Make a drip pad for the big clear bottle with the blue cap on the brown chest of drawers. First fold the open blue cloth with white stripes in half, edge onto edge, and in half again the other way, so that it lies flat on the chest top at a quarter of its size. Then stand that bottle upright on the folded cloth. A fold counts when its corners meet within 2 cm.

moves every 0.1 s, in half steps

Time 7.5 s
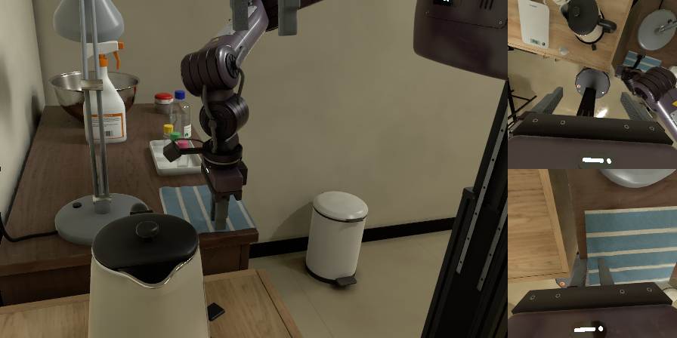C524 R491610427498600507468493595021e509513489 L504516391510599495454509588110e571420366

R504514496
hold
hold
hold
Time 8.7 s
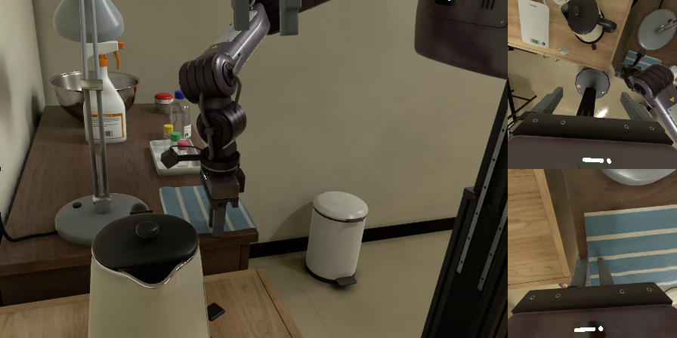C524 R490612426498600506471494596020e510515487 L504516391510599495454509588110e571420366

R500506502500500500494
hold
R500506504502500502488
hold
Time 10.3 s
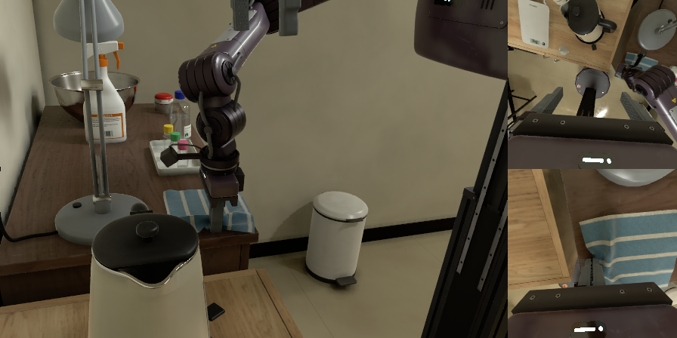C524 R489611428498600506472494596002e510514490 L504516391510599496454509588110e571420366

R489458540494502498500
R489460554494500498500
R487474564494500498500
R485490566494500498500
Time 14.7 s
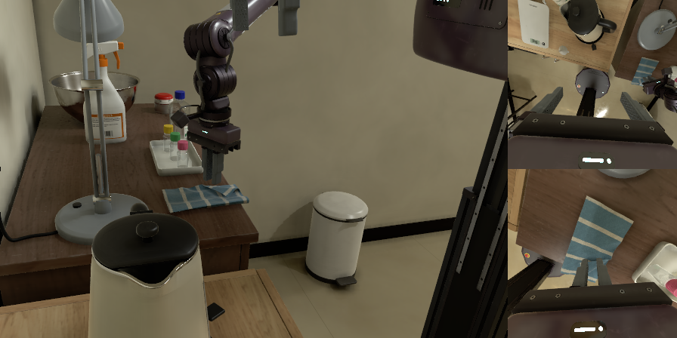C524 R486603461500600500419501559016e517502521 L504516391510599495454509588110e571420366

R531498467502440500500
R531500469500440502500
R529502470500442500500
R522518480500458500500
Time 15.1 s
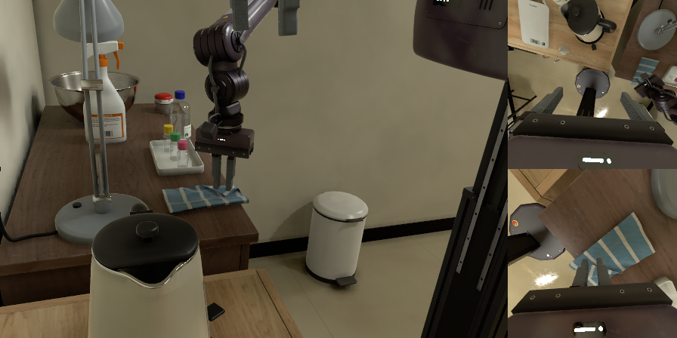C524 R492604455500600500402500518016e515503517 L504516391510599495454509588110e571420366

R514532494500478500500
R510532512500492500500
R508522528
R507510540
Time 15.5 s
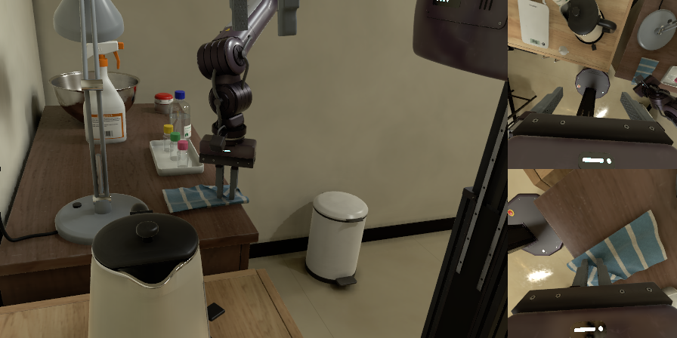C524 R493611459500600500401500512016e516505518 L504516391510599495454509588110e571420366

R509502544
R507498546e514482528
R505498546e514482526
R505498544
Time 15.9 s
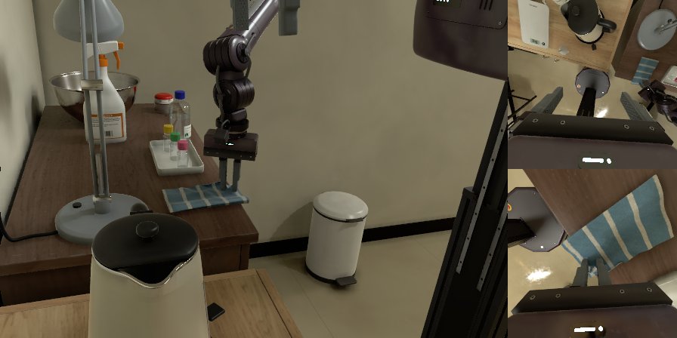C524 R494611469500600500401500512016e520501525 L504516391510599495454509588110e571420366

R507498544
R507488542
R507478538
R506468524
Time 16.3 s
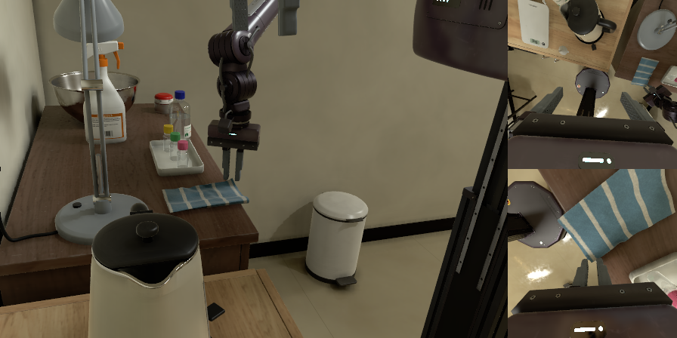C524 R496608478500600500401500512016e526498532 L504516391510599495454509588110e571420366

R506464514
R504474504
hold
hold
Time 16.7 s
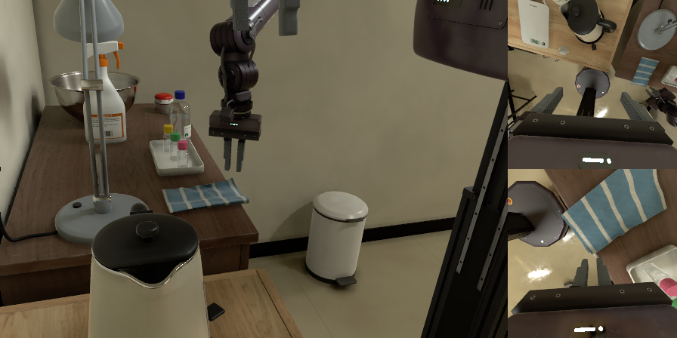C524 R496604479500600500401500512016e528496535 L504516391510599495454509588110e571420366

hold
hold
hold
R508488490500488506506
R512482478500474514500
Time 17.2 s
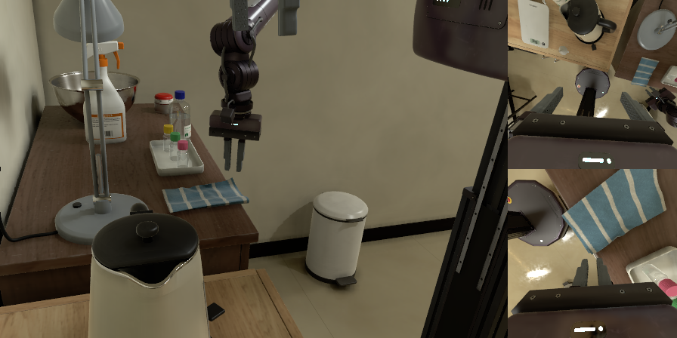C524 R496603479499600500400499509016e528496535 L504516391510599495454509588110e571420366

R515486466498466518500
R519496460498460522500
R517502460498456524500
R515508462498458522500
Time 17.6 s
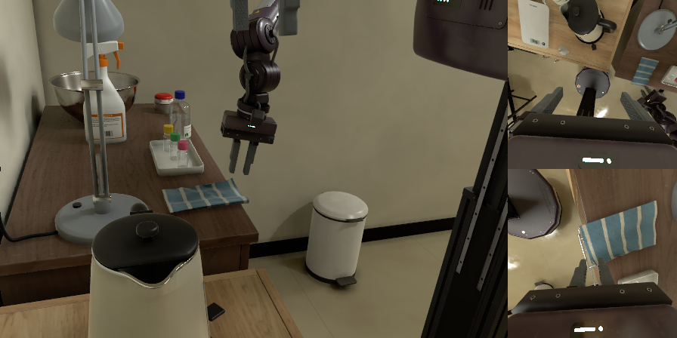C524 R499602471483598495404483479022e530496536 L504516391510599495454509588110e571420366

R513520470498470514500
R510530480498484508500
R506532488
R504528496
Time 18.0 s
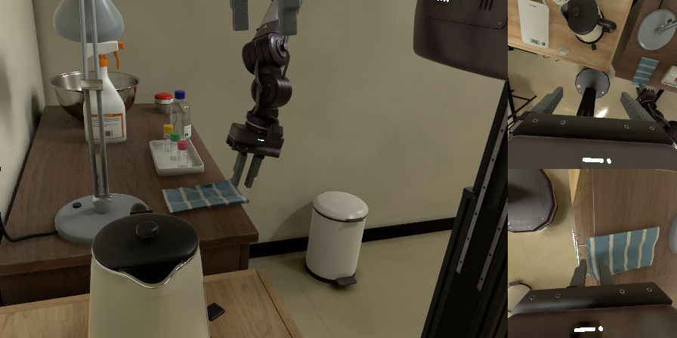C524 R501608466477597491410475465022e529499535 L504516391510599495454509588110e571420366

R504516498
hold
hold
hold
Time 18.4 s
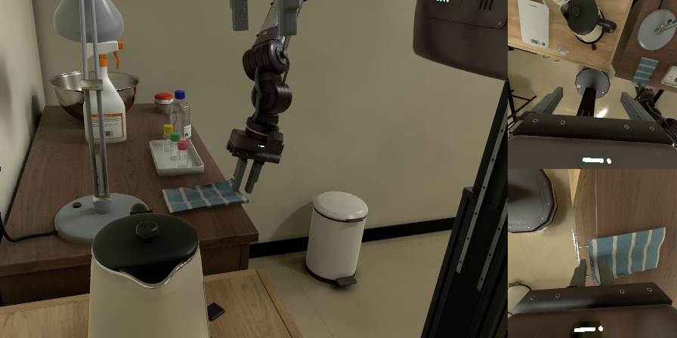C524 R501610466477597491410475465022e529500535 L504516391510599495454509588110e571420366

R498504512
R494510526
R495508532e508488510
R499504532
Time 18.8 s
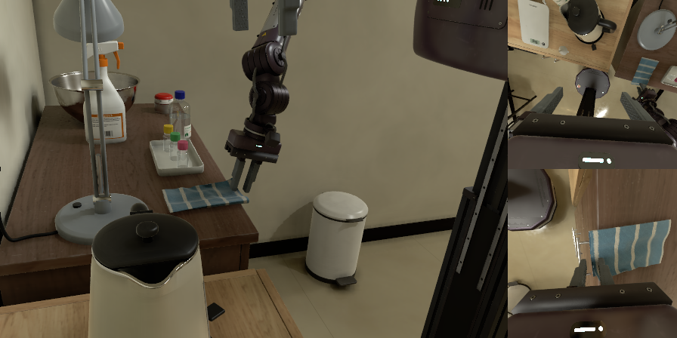C524 R500612471477597491410475465022e531498537 L504516391510599495454509588110e571420366

R501502530
R502502528
R500502522
R502502516
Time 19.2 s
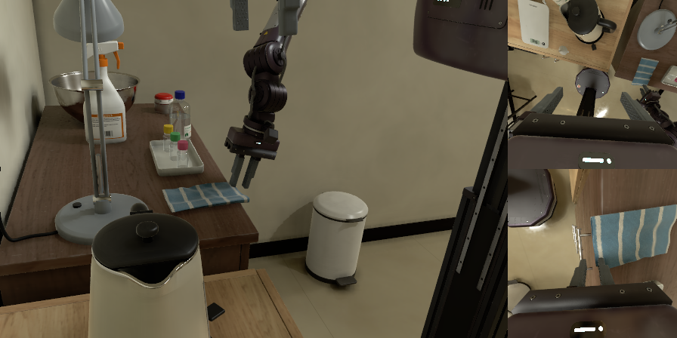C524 R500613477477597491410475465022e534497539 L504516391510599495454509588110e571420366

R502500510
R502496502
R502484500
R502470498
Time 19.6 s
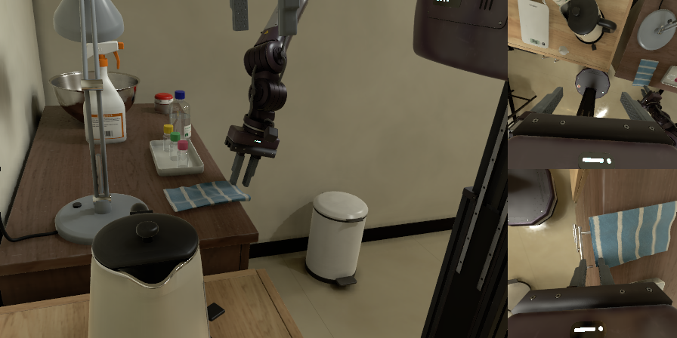C524 R499612478477597491410475465022e535496541 L504516391510599495454509588110e571420366

R504470480
R509478458
R507492448
R507504450
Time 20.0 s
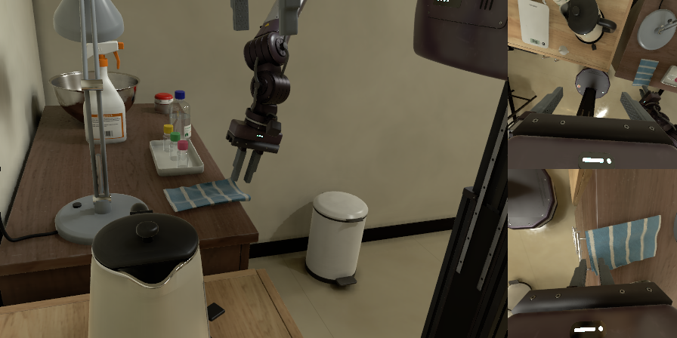C524 R500607471477597491410475465022e532496538 L504516391510599495454509588110e571420366

R507514466
R506518482
R504512494
hold
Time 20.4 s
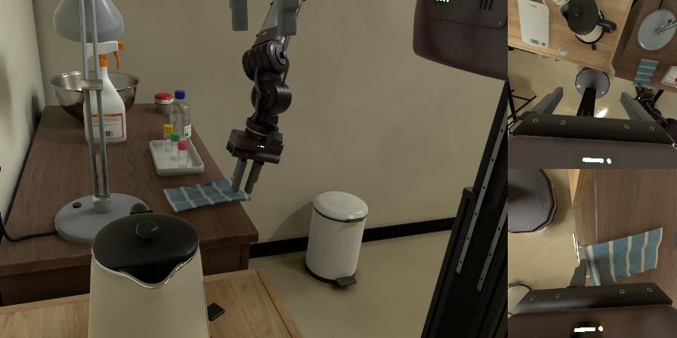C524 R501611466477597491410475465022e529500535 L504516391510599495454509588110e571420366

R504498500
hold
R502500498
R500506498
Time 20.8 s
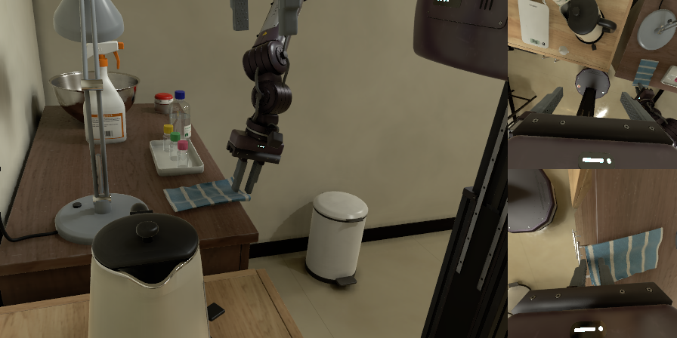C524 R501611466477597491410475465022e529500535 L504516391510599495454509588110e571420366

R500512496
R500510498
R500506498
R500504496
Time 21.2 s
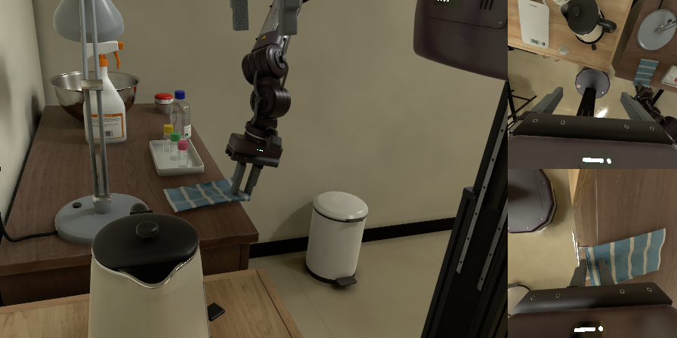C524 R501613466477597491410475465022e528501534 L504516391510599495454509588110e571420366

R496504494
R492504490
R490504488
R492504488
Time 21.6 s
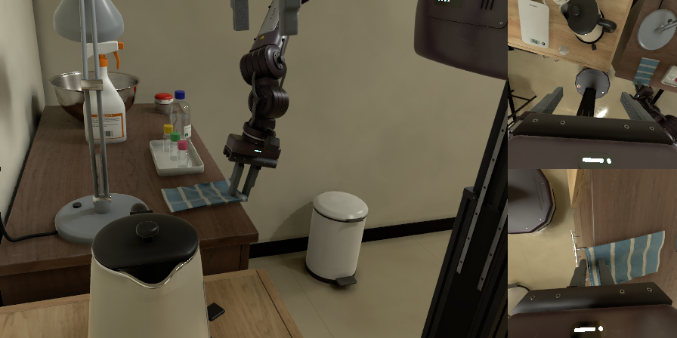C524 R499613464477597491410475465022e527502532 L504516391510599495454509588110e571420366

R494504492
R496500496
R500496498e492496494
R502488500
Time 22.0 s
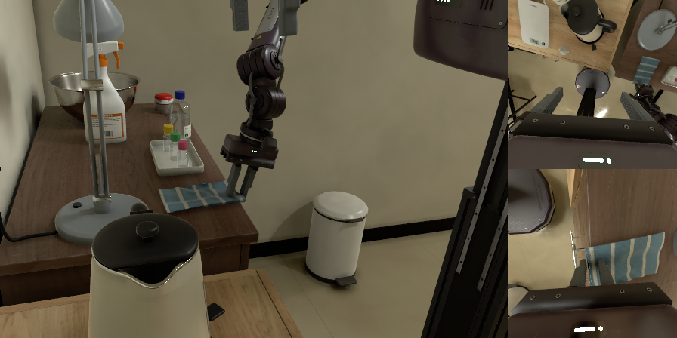C524 R498612463477597491410475465022e526501531 L504516391510599495454509588110e571420366

R506480506
R508484516500498500500
R510494522500494500500
R508500516
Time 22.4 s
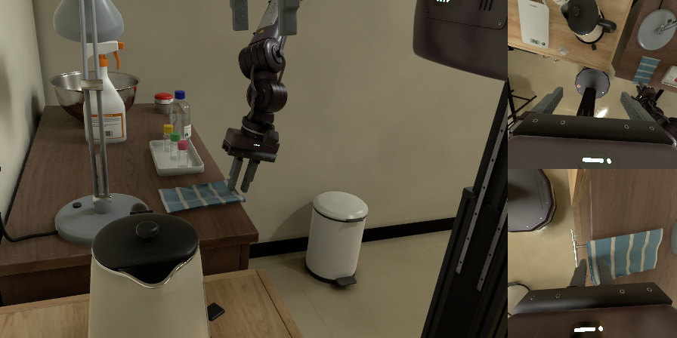C524 R499610466477597491410475463022e529499535 L504516391510599495454509588110e571420366

R504502504
hold
R502500498
hold
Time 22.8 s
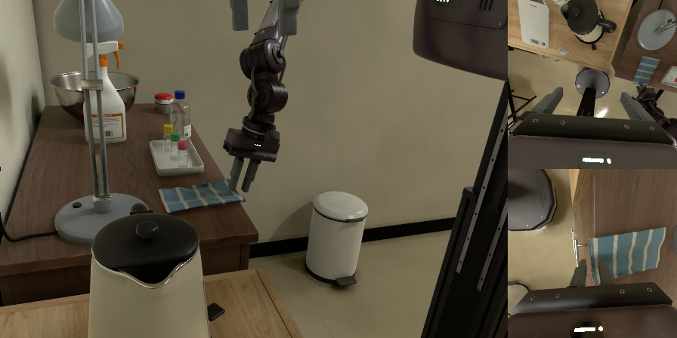C524 R499610467477597490410475463022e529499535 L504516391510599495454509588110e571420366

hold
R500504498
R498512496502502500500
R498512496
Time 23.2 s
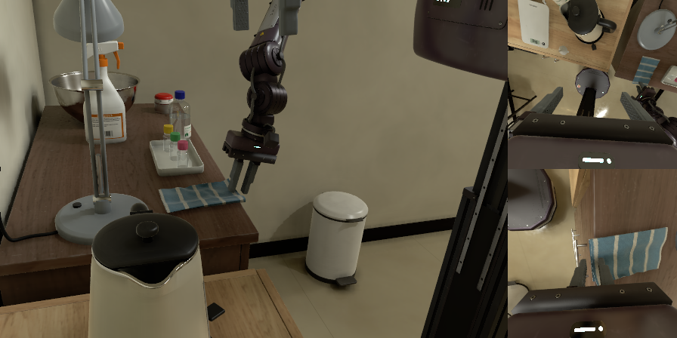C524 R499612467477597491410476463022e528500534 L504516391510599495454509588110e571420366

R500508498500500500500
hold
R504504500
hold
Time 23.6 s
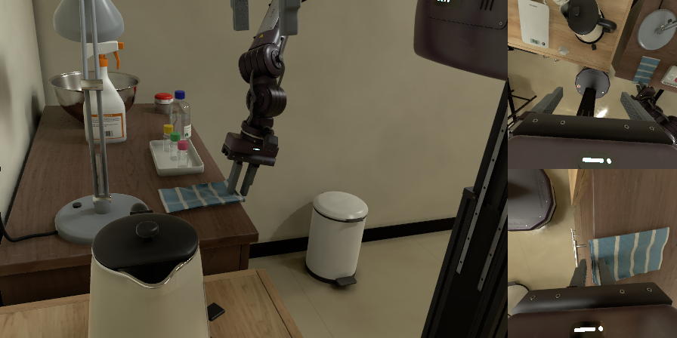C524 R499613467477597491410475464022e528500534 L504516391510599495454509588110e571420366

hold
hold
R502504500500500498493
R500502500
R498502498502500500487
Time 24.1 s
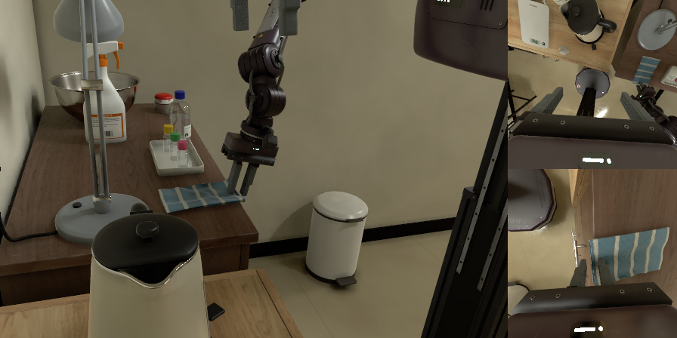C524 R498612466477597491410475464015e528500534 L504516391510599495454509588110e571420366

R496502498
R500504500
R498504498500500498495
R498502498
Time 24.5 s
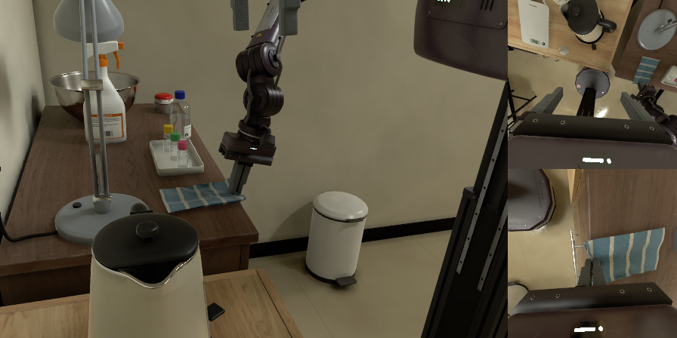C524 R497612466477597491410476464003e527500533 L504516391510599495454509588110e571420366

hold
R500504500
hold
hold
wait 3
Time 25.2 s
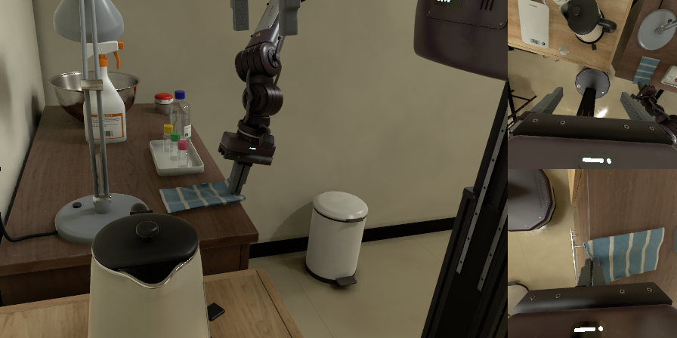C524 R497612466477597491410476464003e527500533 L504516391510599495454509588110e571420366

R492484496502500496500
R482462492504500492500
R468456485506500484500
R456458481510500476500
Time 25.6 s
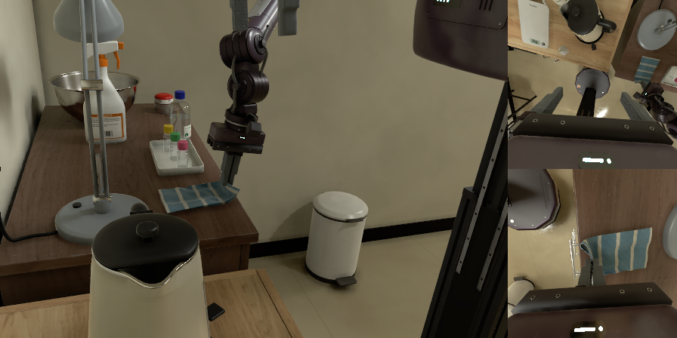C524 R491605464486599494408485463003e524499530 L504516391510599495454509588110e571420366

R450466479512500474500e443492433
R446478479510500476500
R440490479506500486500
R436500477
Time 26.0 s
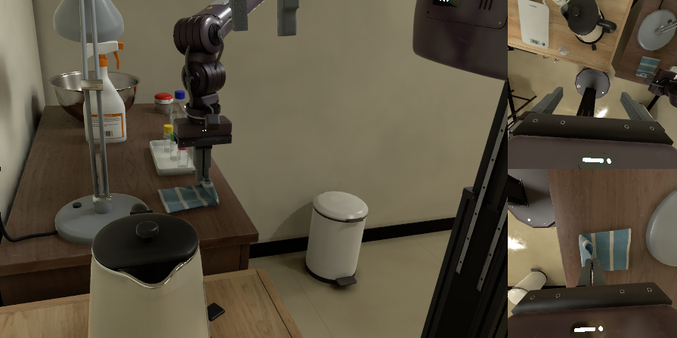C524 R478602459501600500407501462002e514498517 L504516391510599495454509588110e571420366

R434508475
R436512473
R448518473
R462520477
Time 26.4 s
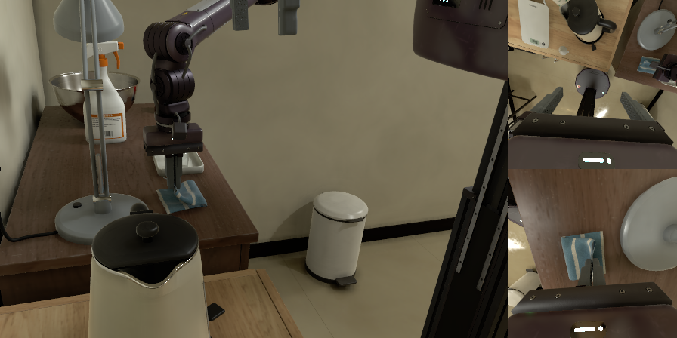C524 R465605454501600500407501462002e509501504 L504516391510599495454509588110e571420366

R472522484
R480520490
R492512494
hold
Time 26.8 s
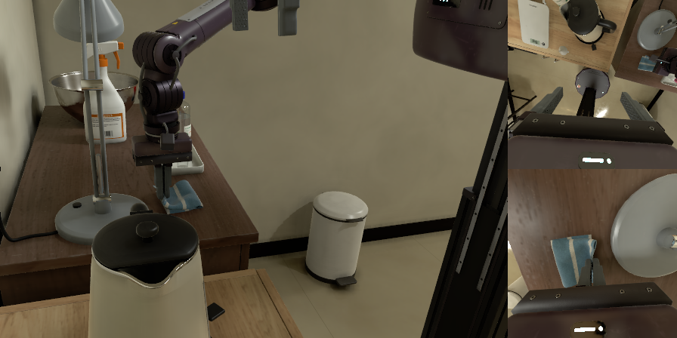C524 R461609452500600500407500462002e507504497 L504516391510599495454509588110e571420366

hold
hold
R506496500
R508496502
